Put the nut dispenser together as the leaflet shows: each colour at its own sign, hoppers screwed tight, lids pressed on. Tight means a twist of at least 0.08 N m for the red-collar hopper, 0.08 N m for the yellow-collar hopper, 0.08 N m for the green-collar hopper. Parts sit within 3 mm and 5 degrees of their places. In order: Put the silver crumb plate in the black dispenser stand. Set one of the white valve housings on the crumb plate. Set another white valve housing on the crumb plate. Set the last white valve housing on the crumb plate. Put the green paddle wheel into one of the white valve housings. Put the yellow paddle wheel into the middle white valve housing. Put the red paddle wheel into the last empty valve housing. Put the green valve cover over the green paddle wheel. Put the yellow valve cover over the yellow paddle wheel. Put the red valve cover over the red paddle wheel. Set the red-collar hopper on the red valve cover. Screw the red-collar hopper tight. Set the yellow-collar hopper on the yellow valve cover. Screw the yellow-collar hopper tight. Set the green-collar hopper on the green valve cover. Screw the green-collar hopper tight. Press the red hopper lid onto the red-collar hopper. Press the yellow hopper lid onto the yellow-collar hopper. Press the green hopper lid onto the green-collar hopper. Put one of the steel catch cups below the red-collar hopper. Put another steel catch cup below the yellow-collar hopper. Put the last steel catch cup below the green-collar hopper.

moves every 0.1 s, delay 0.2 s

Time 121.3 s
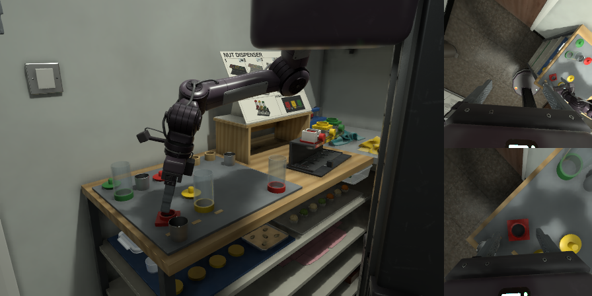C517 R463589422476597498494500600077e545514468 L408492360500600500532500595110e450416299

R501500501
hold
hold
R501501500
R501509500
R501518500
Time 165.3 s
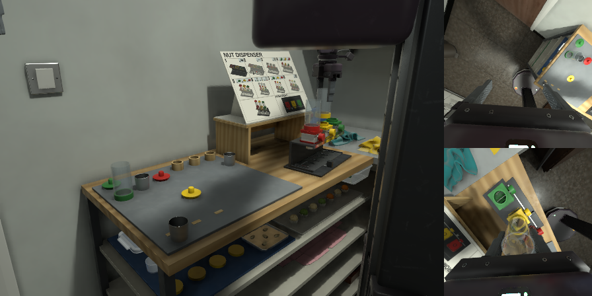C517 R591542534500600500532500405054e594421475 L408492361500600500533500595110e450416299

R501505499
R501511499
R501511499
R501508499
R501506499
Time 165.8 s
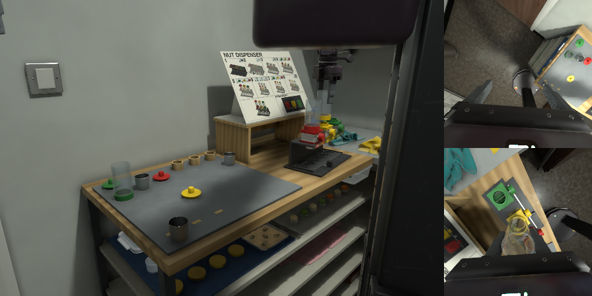C517 R591544534500600500533500405054e594422476 L408492360500600500532500595110e450416299

R501504499
R501502498
hold
hold
hold
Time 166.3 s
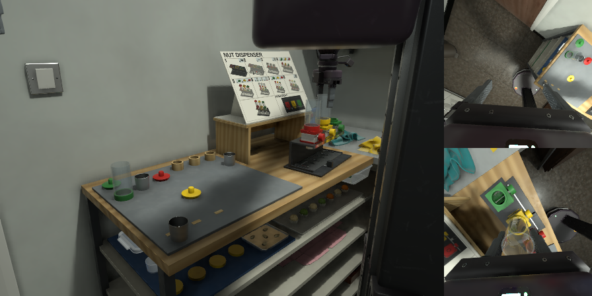C517 R591547534500600500532500405054e593424478 L408492360500600500532500595110e450416299

R501500499
hold
hold
hold
R501499499
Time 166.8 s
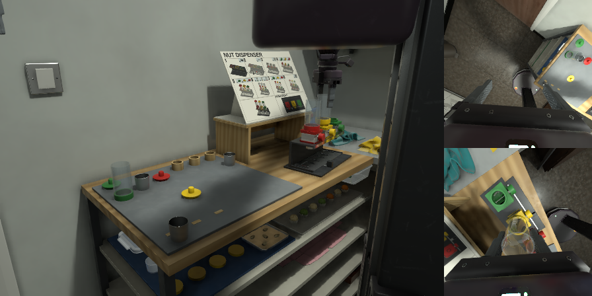C517 R591547534500600500532500405054e593424478 L408492360500600500533500595110e450416299

R501499499500500500500
hold
R500499498
hold
R500500498500509500507
R500502497500525500500
R500503498500539500500
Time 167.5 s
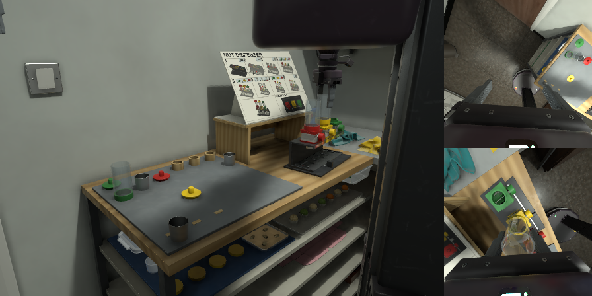C517 R591547534500600500531500405054e593424478 L408492360500600500533500595110e450416299

R501502499500548500500e513514495
R501501499501552500500
R500501499501554500500
R500501499500554500500
R500501500500554500500e511516495
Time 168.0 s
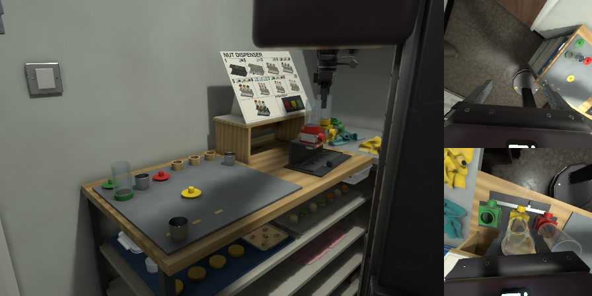C517 R591548534500600500451500413054e599429476 L408492360500600500532500595110e450416299

R500501499501553500500
R501502499501553500500
R501502499500554500500e508516496
R501501499500554500500
R501501499500554500500e508518495
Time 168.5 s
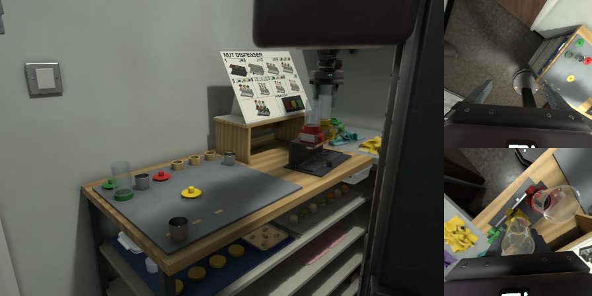C517 R591548534500600500400500496054e604436473 L408492360500600500533500595110e450416300

R501501500500554500500
R501501499500553500500
R501501499500554500500e506517495
R501501499500554500500
R502501499500553500500
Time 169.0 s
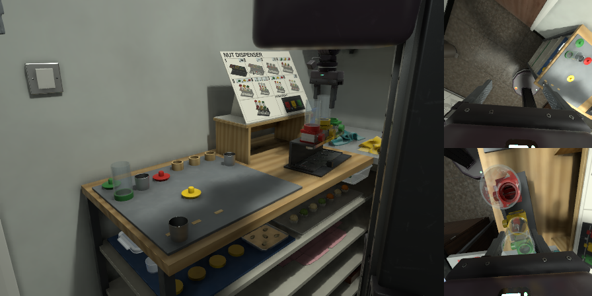C517 R591548534500600500444500583054e608445470 L408492360500600500533500595110e450416300

R502501499500554500500e502507499
R502501498500554500500e499501501
R501501498500554500500e499501501
R501501498500554500500e499501501
R501502498500553500500e498501502
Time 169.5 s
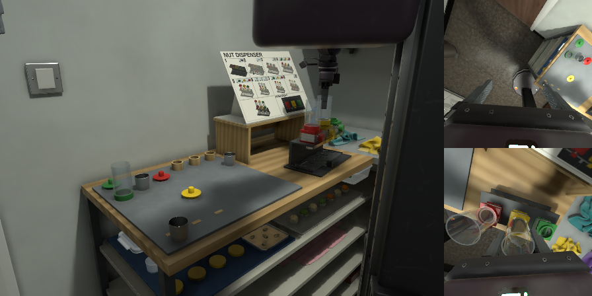C517 R591548534500600500542500591054e610450468 L408492360500600500532500595110e450416299

R501502498500553500500e497501503
R502502498500553500500e500500501
R502502498500554501500e499500501
R501502498500554501500e499499501
R501502498500553500500
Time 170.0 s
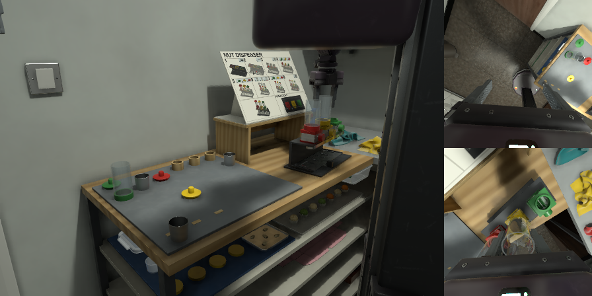C517 R591548534500600500599500512054e610450468 L408491360500600500533500595110e450416299

R501502498500550500514
R501502498500547501511
hold
R501502498500491500500
R500500499500466500500
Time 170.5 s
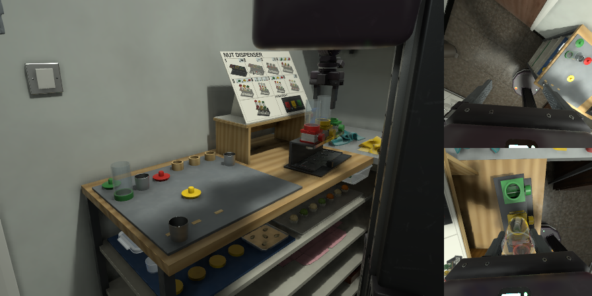C517 R591549534500600500570500428060e611453468 L408492360500600500532500595110e450416299

R499498499500454500500
R500498498500449500500e496487505
R501498498500448500500
R501499499500448500500
R500500499500448501500
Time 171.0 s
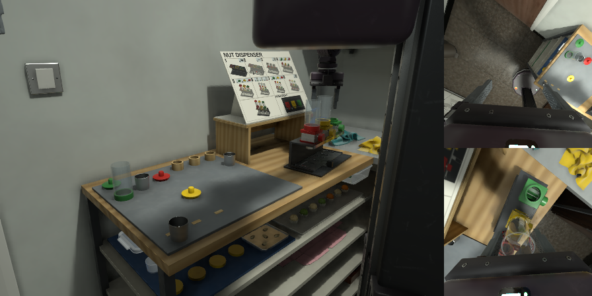C517 R591549534500600500600500492065e609449469 L408492360500600500532500595110e450416299

R500499499500448501500
R501499499500448500500e493489506
R500499499501449500500
R500499499501449500500
R501499498500448500500
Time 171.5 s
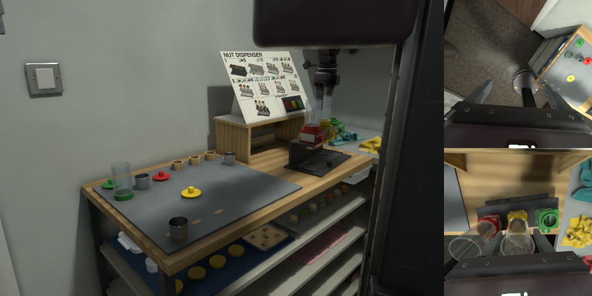C517 R591549534500600499561500580065e606441472 L408492360500600500532500595110e450416299

R501499498500448500500
R501499498500449500500
R501499498500449500500e490489506
R501500499501448500500
R501499499501448500500
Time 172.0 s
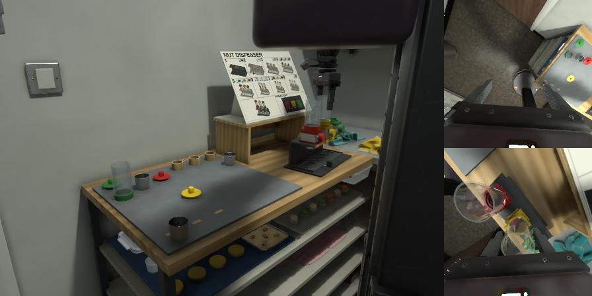C517 R591549534500600499467501595065e601432475 L408492360500600500532500595110e450416299

R501499498500451500486
R500499499500455500500
R500499499500467501500
R500499498500485501500
hold
